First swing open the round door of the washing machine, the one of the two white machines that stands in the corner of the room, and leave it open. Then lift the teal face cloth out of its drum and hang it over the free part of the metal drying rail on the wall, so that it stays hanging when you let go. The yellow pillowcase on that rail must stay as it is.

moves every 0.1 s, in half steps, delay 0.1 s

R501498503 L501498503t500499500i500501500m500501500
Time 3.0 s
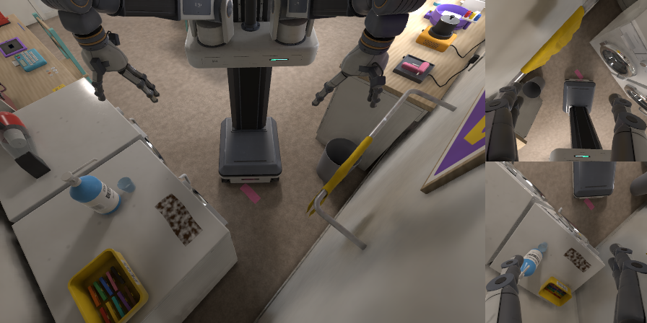C560 R420605364500600500600500501126t500425646i512574647m488574647e427555387 L567605358500600500400500499126t500575645i512426647m488426647e564555381

R503494503498504499500 L498508499t500491500i500509500m500509500
R504490506496512500500 L492522493498500499500t500488500i500512500m500512500
R506484511492522503500 L483550482494500498500t500489500i500511500m500511500
R509478515488536504500 L476580473493500495500t500492500i500511500m500511500
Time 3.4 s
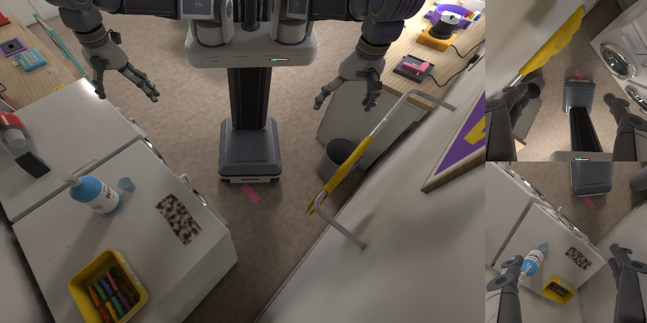C560 R420604365500600497600500495126t500425646i512574647m488574647e428554388 L566609356500600499400500499112t500565646i512436647m488436647e564557380

R513472516482546501500 L469600470492500494500t500494500i500511500m500511500
R514470519480552501500 L460608471490500494500t500494500i500511500m500511500
R514470519479554498500 L452610474489500495500t500494500i500511500m500511500
R514470519480556496500 L446610478489502495500t500493500i500511500m500511500
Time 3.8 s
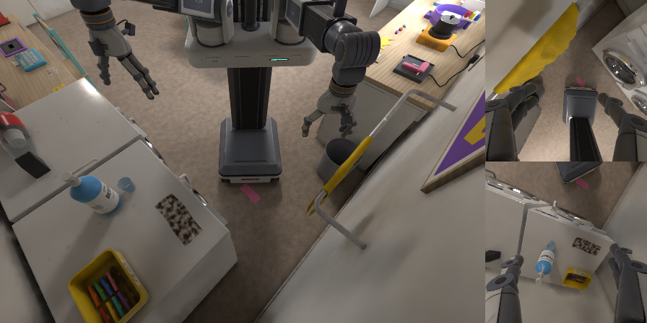C560 R423599368496599485592498461126t500425646i512574647m488574647e432551397 L559632349504600493400504498090t500556646i512449647m488449647e556575378

R514472519479556494500 L440606484487504495500t500492500i500504500m500504500
R514474519480554492500 L433604490486506497500t500492500i500505500m500505500
R514474519480554492500 L426600496486508497500t500491500i500503500m500503500
R514474519480554490500 L419594502484510496500t500499500i500504500m500504500
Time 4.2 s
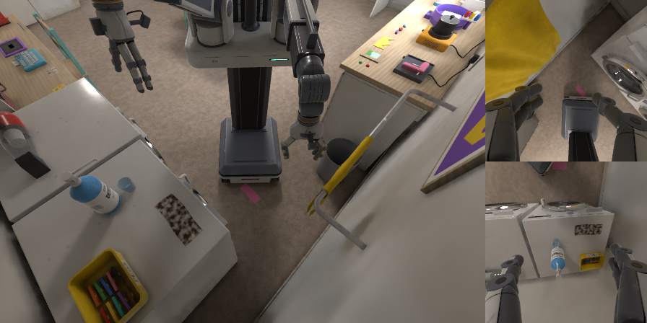C560 R426593371492596473568485428126t500425646i512574647m488574647e437549407 L545656345507599485400507501073t500547646i512457647m488457647e544595379

R515476517479554487500 L413588507484512498500t500487498i500514498m500514498
R515478517479554483500 L408584514485512500500t500498500i500500499m500500499
R513478516479552483500 L404576519485514500500t500494499i500501500m500501500
R513480516480552481500 L401568526484516502500t500503500i500493501m500493501
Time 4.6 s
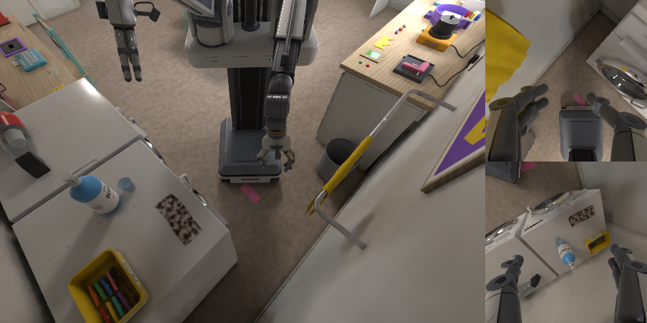C560 R429589374489592462532467411126t500425646i512574647m488574647e441547416 L526675346507596474401510508059t500540646i512464646m488464646e528613386

R513480516480552479500 L396560533486516503500
R513480516480550479500 L392554538486518503500i500497500m500497500
R512482513481550477500 L390546541485520505500
R512484513480550475500 L390538548486520507500
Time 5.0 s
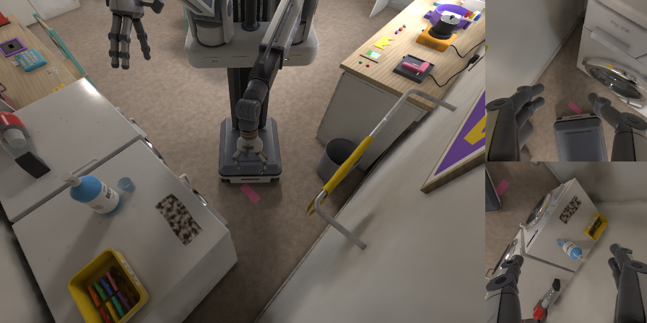C560 R431585377487588454492453412126t500425646i512574647m488574647e445547423 L503688353502593463403511520065t500542645i512459647m488459647e512626397

R513486512481550473500 L392530553486520507500
R513486512483550473500 L392526557488522508500
R511484511484548472500 L393520562490522509500
R511486511482548471500 L393514566490522509500
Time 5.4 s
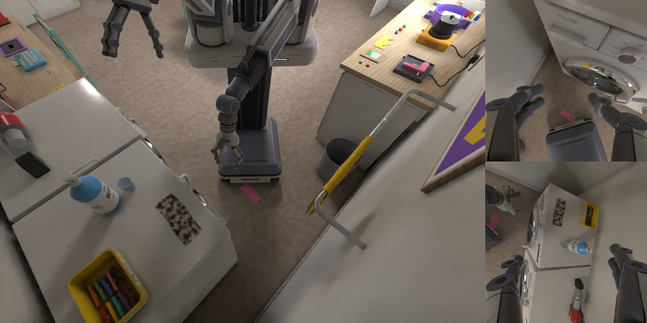C560 R434582379485584447451448430126t500425646i512574647m488574647e447547429 L479695364492589454406508534066t500542645i512459647m488459647e498634411

R511488511482548469500 L395510572490522509500
R513490510482548469500 L398506575492522510500
R511490509485546468500 L402502576492522510500
R510490508486546466500 L405498580494522510500
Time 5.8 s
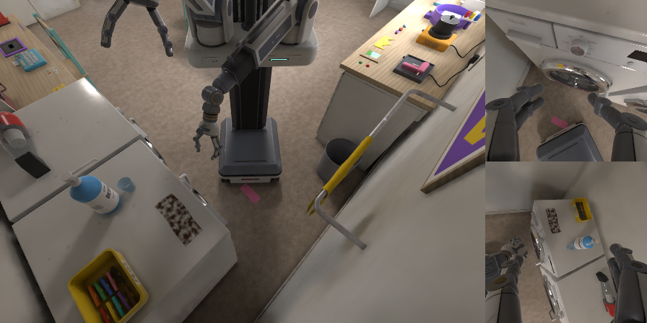C560 R436580380485580442420456460126t500425646i512574647m488574647e450548433 L455698379479584451412506548066t500542645i512459647m488459647e486638426

R508490506486546466500 L407494585494524510500
R510492506486546466500 L410492588495524511500
R510494506486544466500 L418492590495522511500
R509494504487540469500 L423490587495520511500
